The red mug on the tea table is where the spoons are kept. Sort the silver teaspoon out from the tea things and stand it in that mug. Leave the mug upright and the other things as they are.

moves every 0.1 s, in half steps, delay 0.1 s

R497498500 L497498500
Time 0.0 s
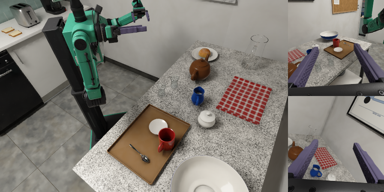C546 R490577423597507522523465409080e428643396 L482618535514507401401495486080e411649594

R499508494503502502500
R504524483508506506500
R510546468515510510500
R513570453520514516500
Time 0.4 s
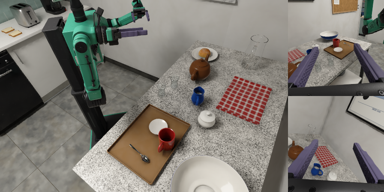C546 R491581420598509519521470407080e427645397 L482618535514507401401495486080e411649594

R510586444524518522500
R505590440524520524500
R498592440523520526500
R492592441521520526494
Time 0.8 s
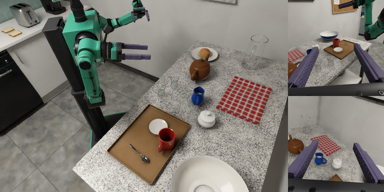C546 R494599408597522509512490401080e422655405 L482618535514507401401495486080e411649594

R487592442519520528500
R483592444519520528488
R480594445519520528500
R474594446518520530492
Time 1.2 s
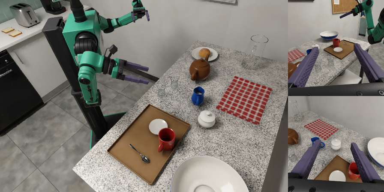C546 R491620396592540500498506400068e415661412 L482618535514507401401495486080e411649594

R471592448515520530500e453502508
R469590449513520531492e446496504
R467590450513522531500e455496505
R464590453513522531494
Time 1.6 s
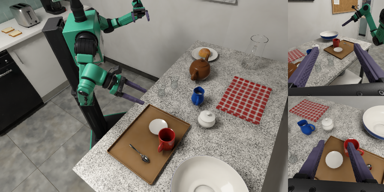C546 R485640384580559493481515403052e405663414 L482618535514507401401495486080e411649594

R465590456511522530500
R464586458510524531495
R463584459508524530500
R463582462507524529500
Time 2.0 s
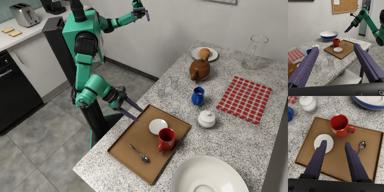C546 R478660375563577487461517410041e399662416 L482618535514507401401495486080e411649594

R465580466507526529500
R467578467505526531500e496498495
R470576469504526529500e494492488
R472574473502526528503e487482481
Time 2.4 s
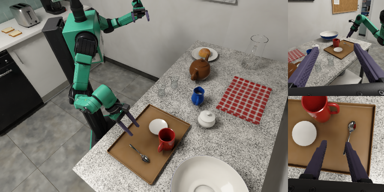C546 R471678367542589482442511420041e396661415 L482618535514507401401495486080e411649594

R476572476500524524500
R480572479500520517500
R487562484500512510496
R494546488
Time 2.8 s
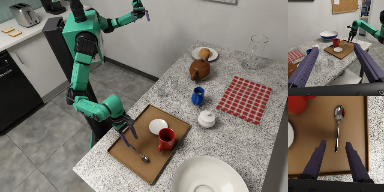C546 R467694362523595477428501430044e395659413 L482618535514507401401495486080e411649594

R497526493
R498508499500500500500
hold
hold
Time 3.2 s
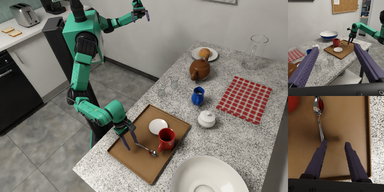C546 R467699361522595477428500431040e395659414 L482618535514507401401495486080e411649594

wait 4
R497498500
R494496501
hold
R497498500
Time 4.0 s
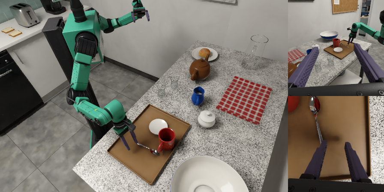C546 R466699361522595477428500431040e395659414 L482618535514507401401495486080e411649594

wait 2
R505500503500496500500
R516500509500490500500
R528504512498482499500
R537508513498476499500
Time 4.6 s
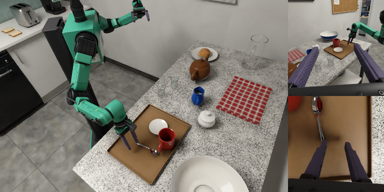C546 R468699362523595478430500428040e395659413 L482618535514507401401495486080e411649594

R537514513500472500500
R532518510500474500500
R523522506500482500500
R514522500501492498488
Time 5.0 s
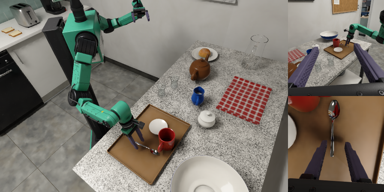C546 R476702364526595482445499417040e399658411 L483618535514507401401495486080e411649594

R508516499
R504510501
R502506501
hold
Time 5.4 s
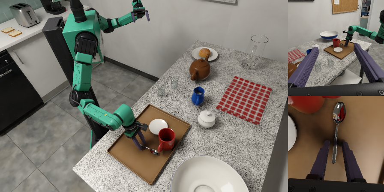C546 R479706364527595484448500415028e400659410 L482618535514507401401495486080e411649594

hold
R497498500500500500472
hold
hold
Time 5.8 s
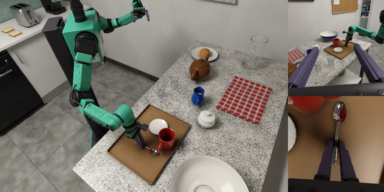C546 R479706364527595484448500415007e400659410 L482618535514507401401495486080e411649594

hold
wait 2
R485484504
R473468508500502500500e482500509
R459448513508512499500e483500507
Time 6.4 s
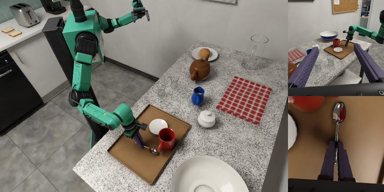C546 R477704365527595483448500415006e399659411 L483618535514507401401495486080e411649594

R455434515519520501500
R469430513524526500500
R487432508526528501500e508472464
R503438502526528501500e511458449
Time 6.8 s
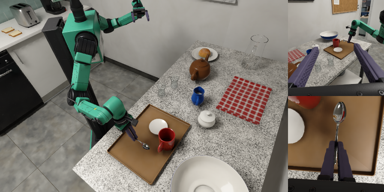C546 R470691367526596492435511425006e397658411 L482618535514507401401495486080e411649594

R514440500526528501500e515454447
R522444500527530499500e520454453
R523448502526528498500e520452458
R528452502526528498500e521454463
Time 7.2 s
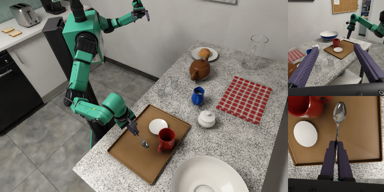C546 R474679367525597506421524444006e400648400 L483618535514507401401495486080e411649594

R532456500526528498500e524454466
R536460501524528500500e528456471
R539462500523530499500e532468478
R539466500524530497500
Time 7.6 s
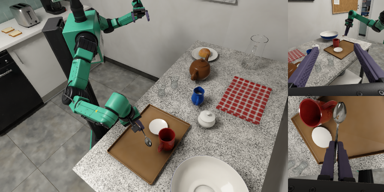C546 R481670367528594518411532467006e406638392 L482618535514507401401495486080e411649594

R539468500526528498500
R542470500526528498500
R542474500524528497500
R540478501523528499500
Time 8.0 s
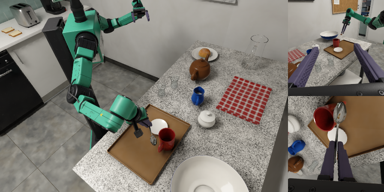C546 R490664367534590529407537494006e414633389 L482618535514507401401495486080e411649594

R540478501523528499500
R540480501524530497500
R538482502526530498500
R536486501526528498500
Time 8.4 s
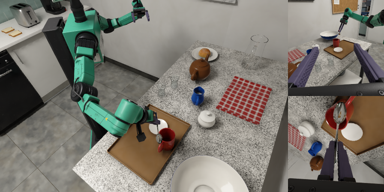C546 R500660367541583537409536521006e420630388 L483618535514507401401495486080e411649594

R535488502524528497500
R532488503523530499500
R528490502524530500500
R524490504526528498500
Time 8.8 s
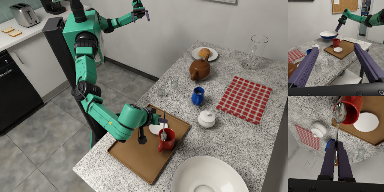C546 R507658367550576542416530546006e424628389 L482618535514507401401495486080e411649594

R519494504526528498500
R518494503524528497500
R517494504523528499500
R514494505524528500500
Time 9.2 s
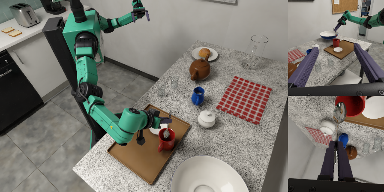C546 R512657368560567544429520567006e425631390 L482618535514507401401495486080e411649594

R509496504526528498500
R506496502526528498500
R503498502523526499500
R502498501517520500500
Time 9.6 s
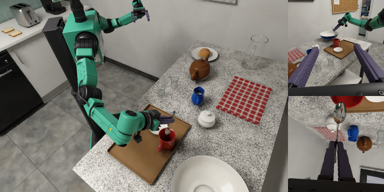C546 R515656368569558542445506583006e423636391 L482618535514507401401495486080e411649594

R499498502511512498500
R498496503506506499500
hold
hold
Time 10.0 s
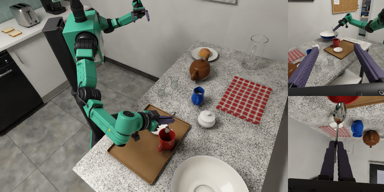C546 R515656368573555540452500588006e421639393 L482618535514507401401495486080e411649594

hold
R497498500
R497500500
R496516502
R496536502
R494558501
R493572500
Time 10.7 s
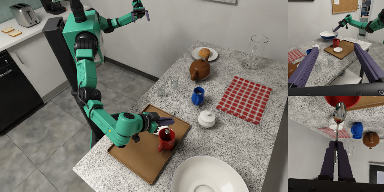C546 R515660368573555540452500588006e421641393 L482618535514507401401495486080e411649594

R492574501e503528519
R492568501
R494554501
R494538501
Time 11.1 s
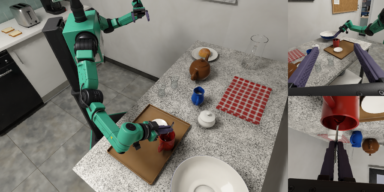C546 R514676368573555541452500587006e421646397 L482618535514507401401495486080e411649594

R496524502
R496516502
hold
R497500500
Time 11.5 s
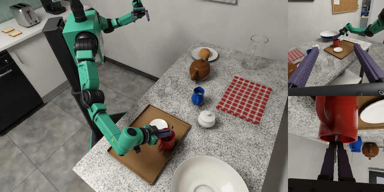C546 R513683368573555540452500587006e422647398 L482618535514507401401495486080e411649594

hold
hold
R497496500500500500514
R497496500500500500510
hold
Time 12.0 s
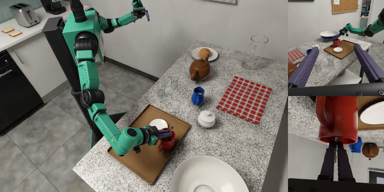C546 R513683368573555540452500588007e422647398 L482618535514507401401495486080e411649594

R499498502
R497496500
R490488498
R479478492500500497515
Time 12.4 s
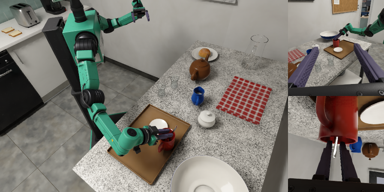C546 R513683368573555540452500588016e422647398 L483618535514507401401495486080e411649594

R462462481
R448446473500500500540
R440436471500500500540
R440436471500500500524
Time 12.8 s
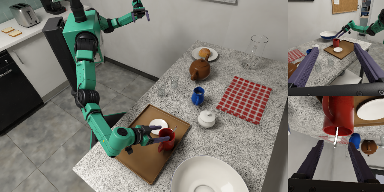C546 R505674363574555540452500588069e417645396 L482618535514507401401495486080e411649594

R451446476
R465460483 L499500502
R481478492
hold
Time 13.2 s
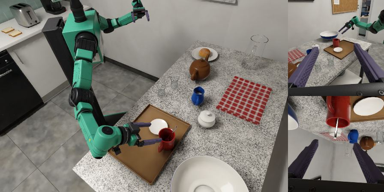C546 R495664358574555540452500588080e412641393 L482618535514507401401495486080e411649594

hold
hold
hold
hold
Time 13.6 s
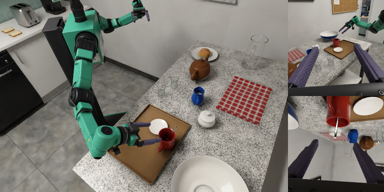C546 R495664358573555540452500588080e412641393 L483618535514507401401495486080e411649594

hold
hold
hold
hold
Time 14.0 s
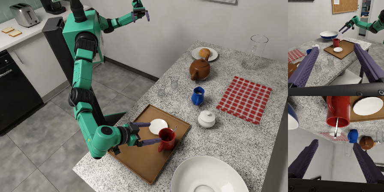C546 R495664358573555540452500588080e411641393 L482618535514507401401495486080e411649594

done
